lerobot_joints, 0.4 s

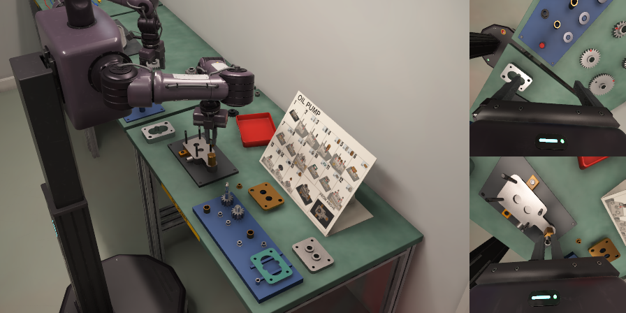R joints 86 25 -108 104 -72 -8 116, 402 -66 112, -1 0 -100, 80 -61 0, 12. L joints 113 79 -128 119 -75 -4 75, 371 354 172, 0 0 -100, 81 58 0, 110. Torso joints 894. Base. Camera -247 -1406 1256, 38 68 -63, 87 -49 0
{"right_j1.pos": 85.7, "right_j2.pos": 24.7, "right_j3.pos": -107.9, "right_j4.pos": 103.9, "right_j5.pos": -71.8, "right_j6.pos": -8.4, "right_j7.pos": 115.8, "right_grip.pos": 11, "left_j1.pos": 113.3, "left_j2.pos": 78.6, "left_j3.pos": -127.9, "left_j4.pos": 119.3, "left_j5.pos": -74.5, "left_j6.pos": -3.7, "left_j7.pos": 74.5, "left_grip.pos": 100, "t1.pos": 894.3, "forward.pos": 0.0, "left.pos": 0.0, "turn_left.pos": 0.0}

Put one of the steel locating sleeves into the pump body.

{"right_j1.pos": 84.6, "right_j2.pos": 15.6, "right_j3.pos": -107.5, "right_j4.pos": 94.1, "right_j5.pos": -71.1, "right_j6.pos": -6.5, "right_j7.pos": 115.5, "right_grip.pos": 0, "left_j1.pos": 113.2, "left_j2.pos": 78.4, "left_j3.pos": -127.8, "left_j4.pos": 119.5, "left_j5.pos": -74.5, "left_j6.pos": -3.8, "left_j7.pos": 74.8, "left_grip.pos": 100, "t1.pos": 894.5, "forward.pos": -0.2, "left.pos": 0.0, "turn_left.pos": 0.0}
